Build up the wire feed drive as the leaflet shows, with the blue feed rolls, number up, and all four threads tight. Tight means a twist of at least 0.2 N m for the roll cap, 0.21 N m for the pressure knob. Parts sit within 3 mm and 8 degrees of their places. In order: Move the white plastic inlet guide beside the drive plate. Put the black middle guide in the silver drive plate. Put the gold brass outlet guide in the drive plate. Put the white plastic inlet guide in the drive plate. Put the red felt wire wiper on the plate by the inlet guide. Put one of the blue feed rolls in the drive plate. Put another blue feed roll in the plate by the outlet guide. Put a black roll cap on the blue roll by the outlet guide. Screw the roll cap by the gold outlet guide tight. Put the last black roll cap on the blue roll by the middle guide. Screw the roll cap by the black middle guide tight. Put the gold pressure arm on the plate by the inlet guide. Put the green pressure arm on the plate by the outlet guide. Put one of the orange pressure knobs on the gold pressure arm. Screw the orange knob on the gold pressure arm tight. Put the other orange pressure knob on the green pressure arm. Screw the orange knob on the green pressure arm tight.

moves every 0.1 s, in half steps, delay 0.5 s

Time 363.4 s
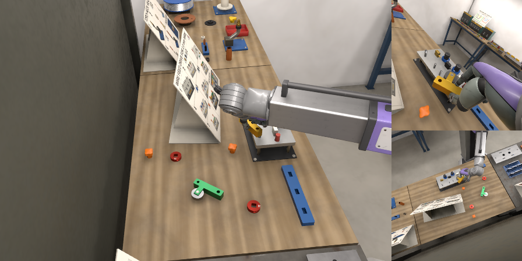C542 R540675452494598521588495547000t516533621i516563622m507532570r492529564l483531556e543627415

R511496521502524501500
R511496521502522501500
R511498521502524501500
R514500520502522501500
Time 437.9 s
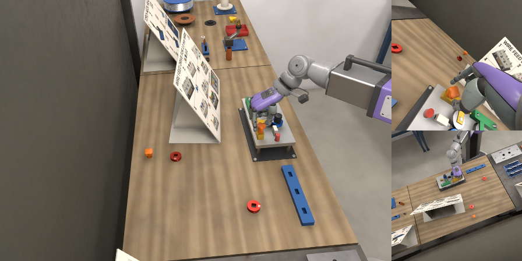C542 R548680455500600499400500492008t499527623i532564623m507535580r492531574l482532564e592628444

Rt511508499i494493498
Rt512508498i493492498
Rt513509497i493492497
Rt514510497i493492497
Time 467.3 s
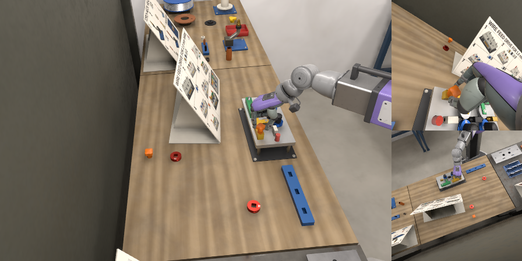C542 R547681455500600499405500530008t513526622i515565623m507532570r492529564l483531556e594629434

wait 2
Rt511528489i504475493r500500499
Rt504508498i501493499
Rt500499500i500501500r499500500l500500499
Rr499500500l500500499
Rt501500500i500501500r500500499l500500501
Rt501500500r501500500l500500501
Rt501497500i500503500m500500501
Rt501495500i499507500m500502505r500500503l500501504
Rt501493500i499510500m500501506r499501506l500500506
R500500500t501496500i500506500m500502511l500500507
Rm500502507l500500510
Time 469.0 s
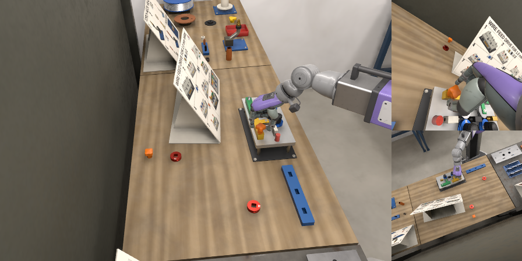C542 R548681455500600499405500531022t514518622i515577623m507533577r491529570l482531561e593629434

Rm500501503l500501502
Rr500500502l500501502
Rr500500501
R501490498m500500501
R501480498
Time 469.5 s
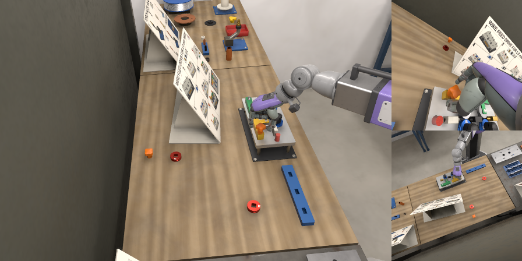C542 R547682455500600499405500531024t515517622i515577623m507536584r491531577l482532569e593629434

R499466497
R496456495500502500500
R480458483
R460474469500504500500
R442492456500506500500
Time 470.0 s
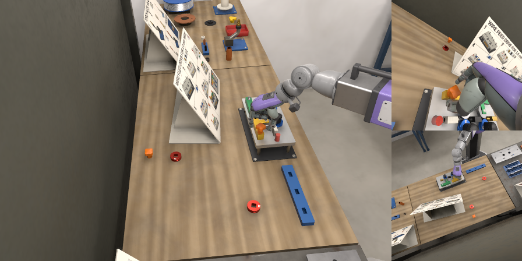C542 R548680455500600500405500531024t515517622i515577623m506536586r491531578l482532570e593628434

R436502450502508501500
R434506447502508501500
R431506447500508500500
R427508450500506500500
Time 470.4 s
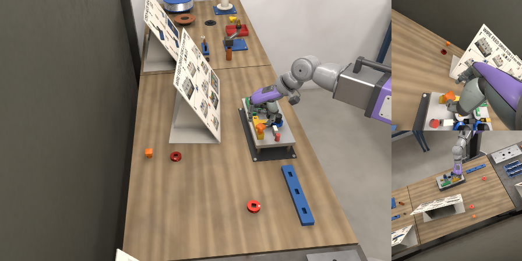C542 R544673452500600500405500532024t515517622i515577623m506536587r491531578l482532570e590622431

R426512456500506500500
R427514459
R428514457499504502500
R430514458501504503500
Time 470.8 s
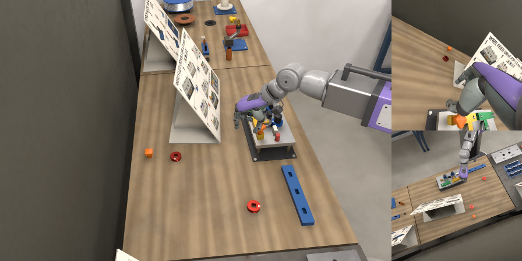C542 R530674442501600500407500538024t515517622i515577623m506536587r491531578l482532570e578623422

R431516459501506503500
R430516458
R429516455500504500500
R429516455500504500500
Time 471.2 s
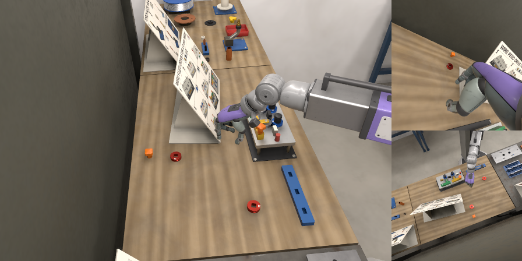C542 R515676434501600500409501541024t515517622i515577623m506536587r491531578l482532570e564625414

R428516457500504500500
R428516457499504502500
R429516455499504502500
R431516456499504502500
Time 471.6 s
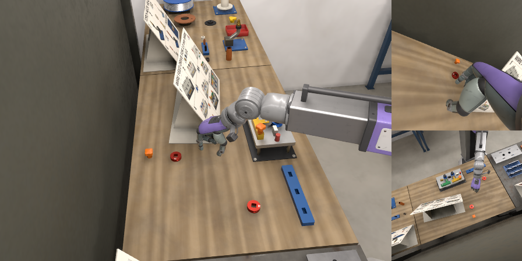C542 R501680425500600500410500544024t515517622i515577623m506536587r491531578l482532570e551628407

R431516459502504501500
R431516459502506501500
R431514456
R435514461499504502500
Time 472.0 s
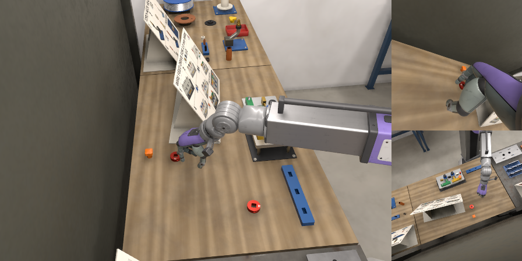C542 R486684416501600500411501546024t515517622i515577623m506536587r491531578l482532570e536631400

R442512468
R456508476499502502500
R471504483500502500500
R486502489
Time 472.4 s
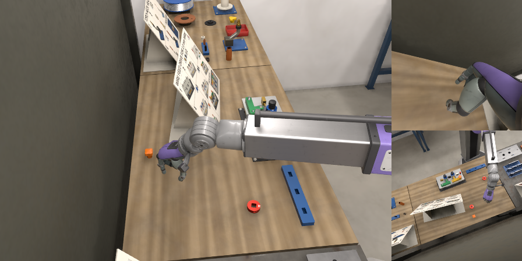C542 R472687408501600500413500549024t515517622i515577623m506536587r491531578l482532570e522635392

hold
hold
R502498501
hold
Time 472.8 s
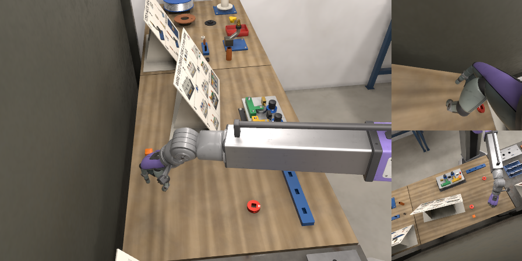C542 R462690402501600500414501551024t515517622i515577623m506536587r491531578l482532570e513637387

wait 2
R503498502
hold
R503496502
hold
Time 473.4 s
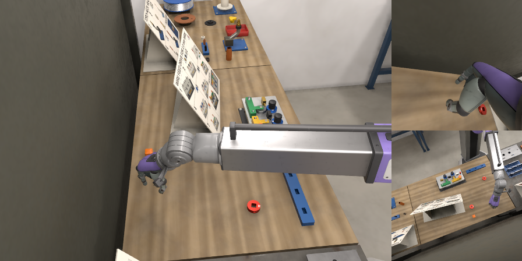C542 R461690402501600500414500551024t515517622i515577623m506536587r491531578l482532570e512637387

hold
R502498501
B500499500
B500491500
B499478500
B499464500
B498452500
B498443500
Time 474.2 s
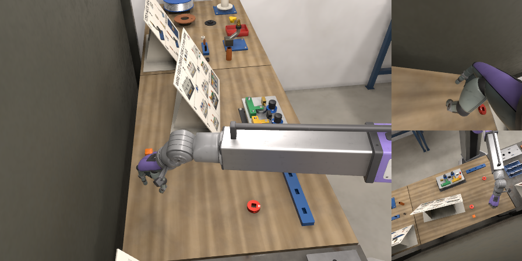C542 R461690402501600500414500551024t515517622i515577623m506536587r491531578l482532570e512637387

B498439501
B498439501
B498443500
B498450500
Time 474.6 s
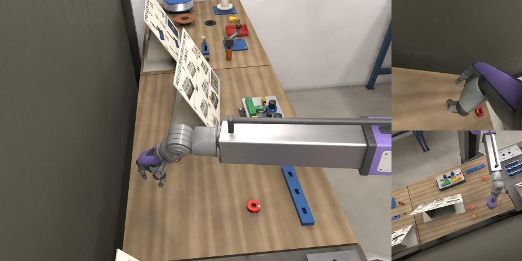C542 R460690412501600500414500551024t515517622i515577623m506536587r491531578l482532570e509637401

B499463500
B499477500
hold
hold
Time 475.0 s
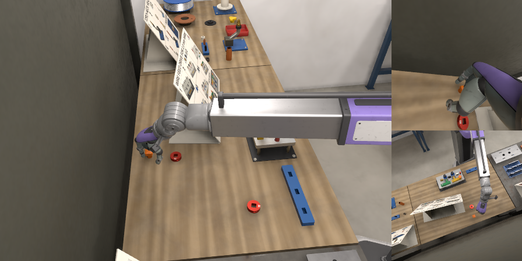C542 R455690437501600500414500551024t515517622i515577623m506536587r491531578l482532570e505637425

hold
hold
R501504503
R499508502
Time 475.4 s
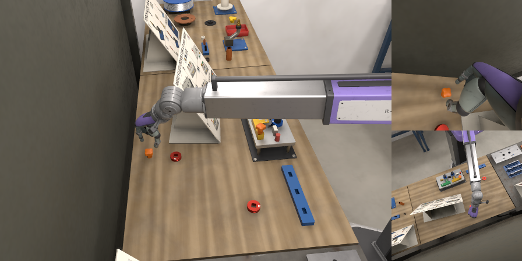C542 R452690451501600500414501551024t515517622i515577623m506536587r491531578l482532570e503637435

R496518502
R493524503
R492526505
R494522506499498502500
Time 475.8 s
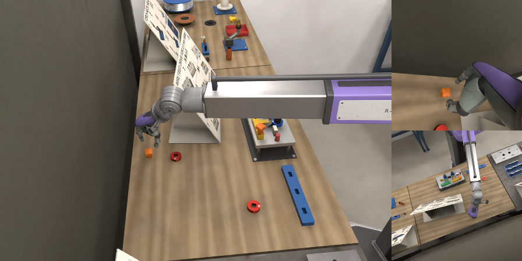C542 R453690450501600500414500551024t515517622i515577623m506536587r491531578l482532570e503637435

R497516505
R500512504
hold
R502500501
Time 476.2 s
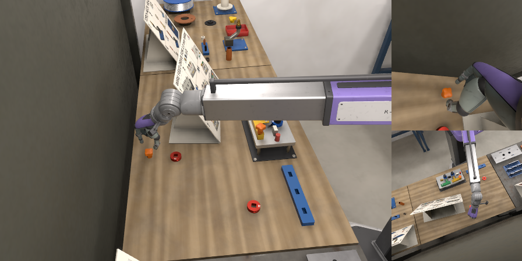C542 R451694451501600500414501551024t515517622i515577623m506536587r491531578l482532570e501641436

hold
hold
hold
hold
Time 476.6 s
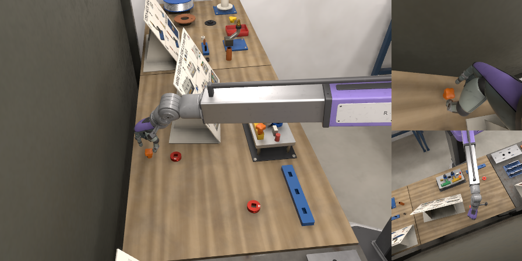C542 R450698451500600500413500550024t515517622i515577623m506536587r491531578l482532570e501644437

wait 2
R502500501
R502504501
R502506501
R502508501
R502508501
R502510501
R502510501
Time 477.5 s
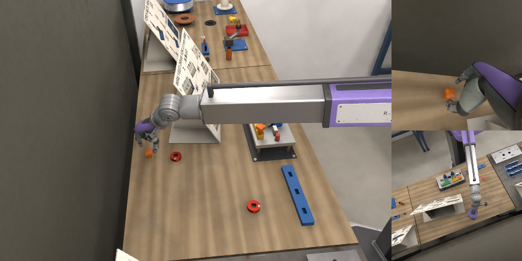C542 R450698452500600500413500550024t515517622i515577623m506536587r491531578l482532570e501645437

R503510499
R503508499
R503506499
hold
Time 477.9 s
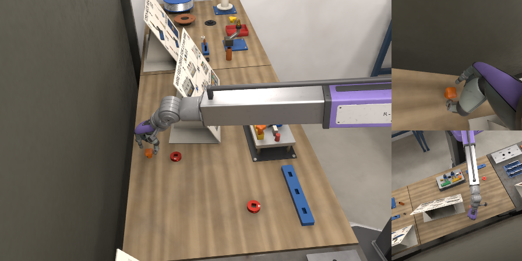C542 R450701452500600500413500550024t515517622i515577623m506536587r491531578l482532570e501646437

hold
hold
Rt500502500i500498500
Rt500505500i500495500
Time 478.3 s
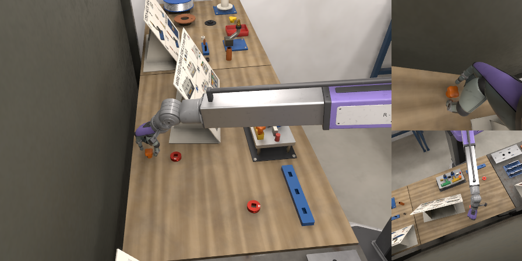C542 R450703452500600500413500550024t515517622i515577623m506536587r491531578l482532570e501648437

hold
Rt500504500i500495500
Rt500504500i500495500
Rt500504500i500495500
Rt500504500i500494500
Rt500502500i500497500
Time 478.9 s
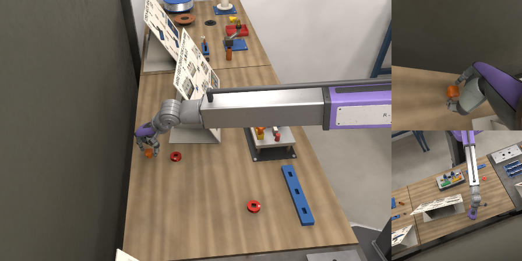C542 R450703452500600500413500550018t515521622i516573623m506536587r491531578l482532570e501648437

Rt500505498i500495499m500500499r500500499l501500500
Rt501510497i501491498m500499496r500499496l501499497
Rt501511497i502488498m500498496l502499496
Rm500498496r500499496
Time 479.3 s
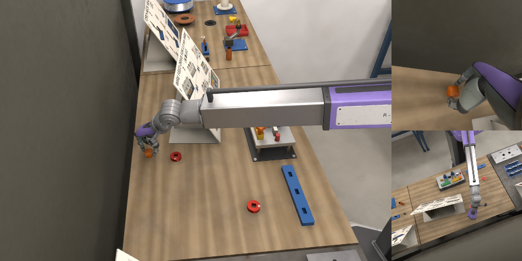C542 R450703452500600500413500550012t515525622i515568623m506536587r491531578l482532570e501648437

Ri501489498m500498496r500499496l502500496
Rm500499496r500499496l501499496
Rm500499496r500499496l501499496
Rm500499496r500499496l501499496
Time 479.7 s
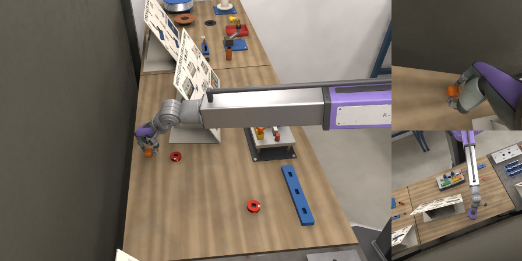C542 R450703452500600500413500550010t515525622i515567623m506535583r492531576l482532568e501648437

Rm500499496r500499496l501500496
Rm500499496r500499496
Rm500499496r500499496l500500498
R502494501m500499496r500500496l500501498
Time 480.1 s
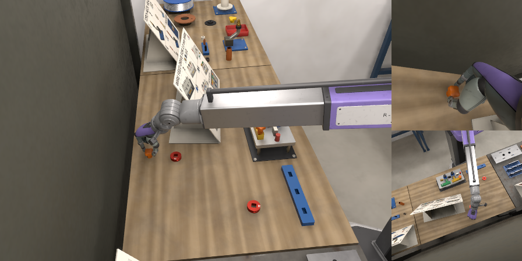C542 R450703452500600500413500550010t515525622i515566623m506534579r492530572l483531563e501648437

R502490501
R502488501t500511497m500500497r500500497
R503488499
R503488499
R503488499
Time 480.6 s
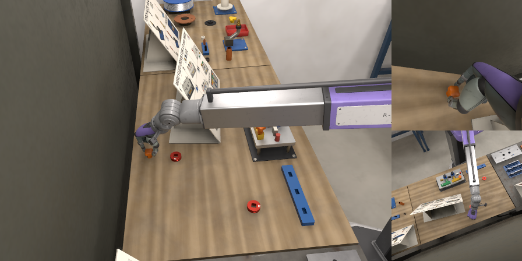C542 R450703452500600500413500550009t515525622i515566623m507532573r492528567l483530558e501648437

R502490501
hold
hold
R502496501
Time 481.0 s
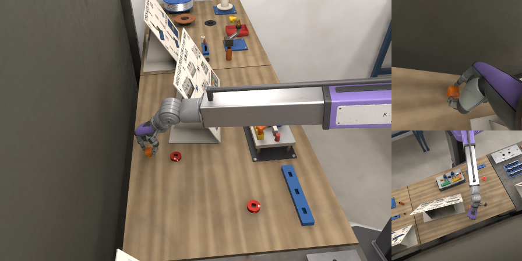C542 R450701452500600500413500550009t515525622i515566623m507532570r492528564l483531556e501647437

hold
hold
R503496499
R506492494
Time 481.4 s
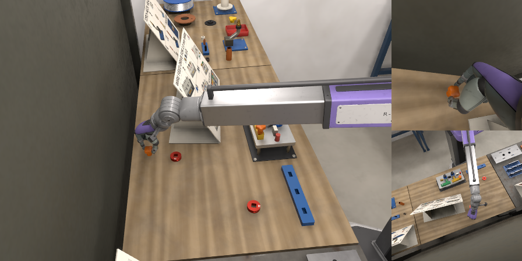C542 R450700452500600500413500550009t515525622i515566623m507532570r492528564l483531556e501646437

R510484487
R517476480500498500500
R524468472500496500500
R529460466500496500500
R535458465500494500500
R543462467500492500500
R552468475500490500500
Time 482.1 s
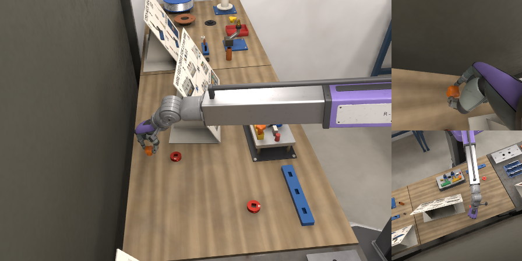C542 R452698450500600500413500550009t515525622i515566623m507532570r492528564l483531556e503644435

R560474482500490500500
R565478488500488500500
R567480489501486498500
R568480487499486497500
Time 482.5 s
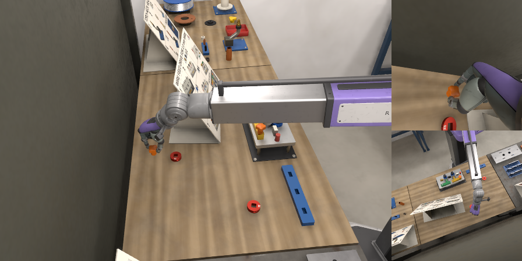C542 R458690443500600500411500546009t515525622i515566623m507532570r492528564l483531556e510637430

R567478489498488499500
R568478492498488499500
R566480495500486500500
R564480498500486500500
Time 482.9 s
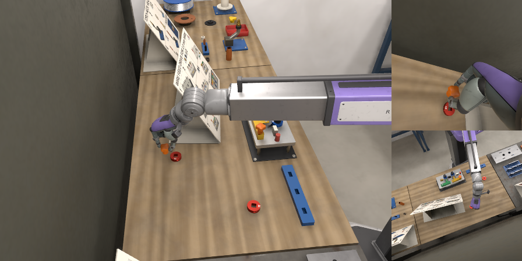C542 R471686440500600501408499539009t515525622i515566623m507532570r492528564l483531556e523634428

R562482509500486500500
R562482521498488499500
R560482529498486499500
R559480530498486499500
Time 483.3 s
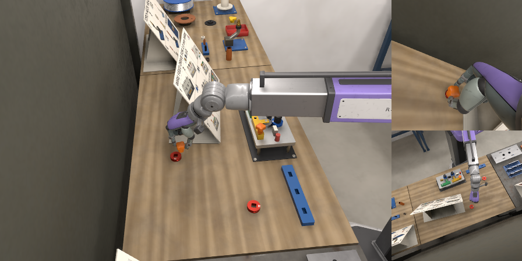C542 R484682438500600500405500530009t515525622i515566623m507532570r492528564l483531556e536630429

R558480532501486498500
R559480533501486498500
R560482531500486500500
R562482532500486500500
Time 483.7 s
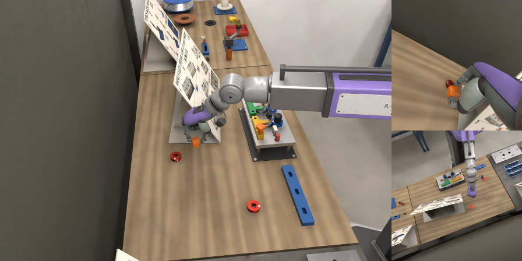C542 R496679441500600500402500521009t515525622i515566623m507532570r492528564l483531556e549627433

R561484534500488500500
R555484537499488497500
R545488545499490497500
R537492555500492500500
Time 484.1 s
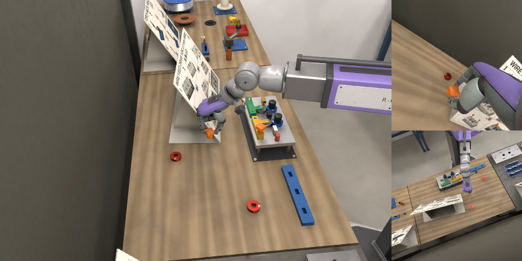C542 R508675447500600500401500511009t515525622i515566623m507532570r492528564l483531556e560624440

R534496560500492500500
R531496561500492500500
R531496561501494498500
R531496561500494500500
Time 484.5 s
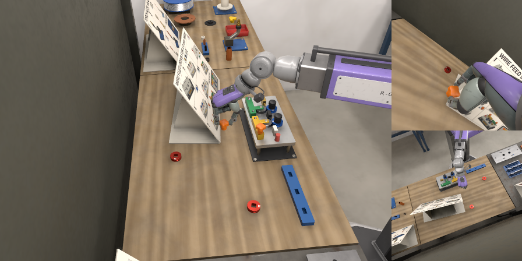C542 R518672455500600500400500503009t515525622i515566623m507532570r492528564l483531556e569622448

R531496561500494500500
R532494563500492500500
R532496563501494498500
R530498562501494498500
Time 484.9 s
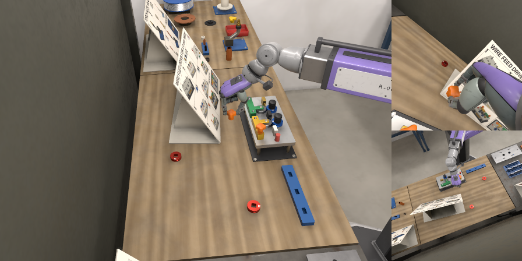C542 R525671467500600500400500498009t515525622i515566623m507532570r492528564l483531556e575621459

R531500561
R531502561
R531502561
R530502560
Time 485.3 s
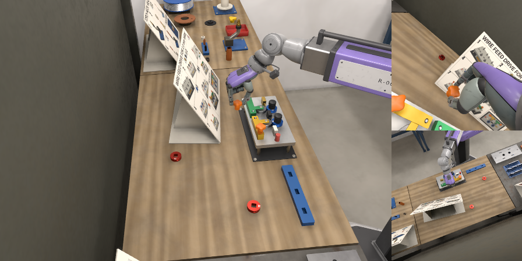C542 R531671479500600500400500493009t515525622i515566623m507532570r492528564l483531556e579621470

R531502558
R529508552
R520514540
R512522523
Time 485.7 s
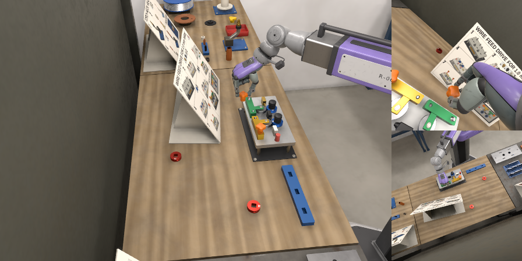C542 R537671492500600500400500491009t515525622i515566623m507532570r492528564l483531556e583621481

R507522511
R502518504
hold
R501502498
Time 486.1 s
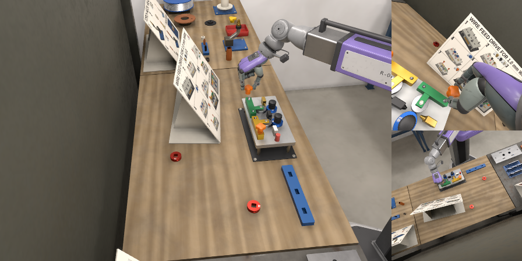C542 R543673502500600500400500491009t515525622i515566623m507532570r492528564l483531556e587622490

hold
hold
hold
hold
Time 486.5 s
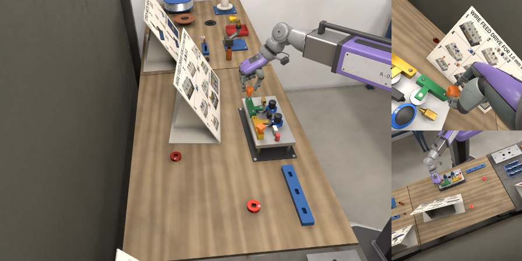C542 R543677504500600500400500492009t515525622i515566623m507532570r492528564l483531556e588625491

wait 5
R499500497
hold
R498500499
hold
hold
hold
R502500497
